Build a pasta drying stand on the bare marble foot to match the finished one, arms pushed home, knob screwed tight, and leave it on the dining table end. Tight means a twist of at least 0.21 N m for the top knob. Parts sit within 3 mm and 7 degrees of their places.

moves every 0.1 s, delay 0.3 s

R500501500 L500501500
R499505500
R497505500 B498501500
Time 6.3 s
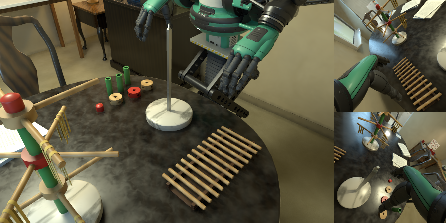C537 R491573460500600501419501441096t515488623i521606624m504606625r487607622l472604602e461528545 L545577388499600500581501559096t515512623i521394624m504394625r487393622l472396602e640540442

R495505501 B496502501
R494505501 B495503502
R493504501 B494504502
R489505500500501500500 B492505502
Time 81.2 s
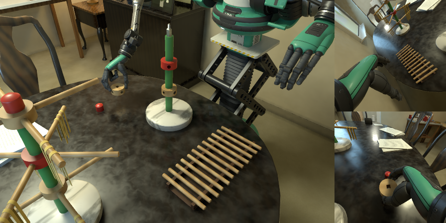C537 R448632468515586452404500471052t515512625i523578626m506579625r491541557l479540552e473561578 L580576391499600500578501563096t515512623i521394624m504394625r487393622l472396602e672540449

R520452488e503475495
R520452489
R520452490
R519454491
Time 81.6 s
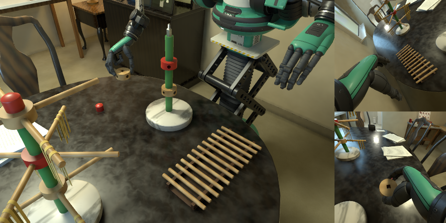C537 R456611463515586452405500470052t514512624i523578626m506579625r490542556l478541551e473551578 L580576391499600500578501563096t515512623i521394624m504394625r487393622l472396602e672541449

R520452490500499500500e506476492 Le500500501
R521453491e507475491
R523453491e508476490
R525455490e509477487
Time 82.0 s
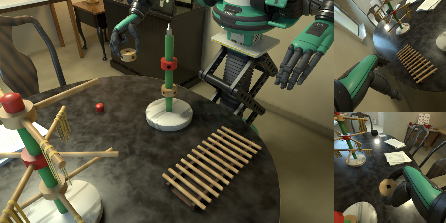C537 R465588459515586452405500470052t514512624i523578626m506579625r490543556l478542551e474542576 L581576391499600500578501563096t515512623i521394624m504394625r487393622l472396602e673540449

R529458489e510478485
R533461488500499500500e512478481
R537468487e513479481
R539477485
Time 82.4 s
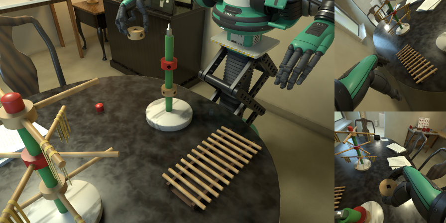C537 R475567455515586452405500469052t514512624i523578626m506579625r490543556l478542551e478532571 L580576391499600499578501563096t515512623i521394624m504394625r487393622l472396602e672540449

R539487485500499500500
R533498488
R525506491
R516511494
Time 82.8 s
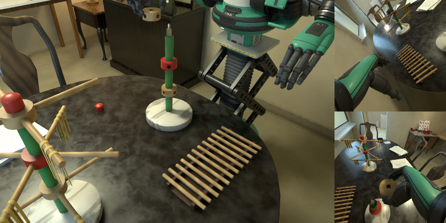C537 R490551450516587452405500468052t514512624i523578626m506579625r490543556l478542551e483523563 L580576391499600499578501563096t515512623i521394624m504394625r487393622l472396602e672540449

R508514497
R503512499
hold
hold
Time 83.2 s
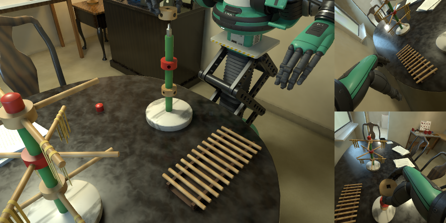C537 R501551445516587453405500468052t514512624i523578626m506579625r490543556l478542551e486521556 L581576391499600500578501563096t515512623i521394624m504394625r487393622l472396602e672540449

hold
R499508500499500499500
R499512500
R499516500499500500500e499501502
R500517500
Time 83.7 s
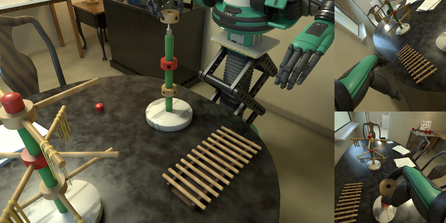C537 R502553445516587453405500468052t514512624i523578626m506579625r490543556l478542551e486522556 L580576391499600500578501563096t515512623i521394624m504394625r487393622l472396602e672540449

R500517501
R500517501
R500517500
R500517500
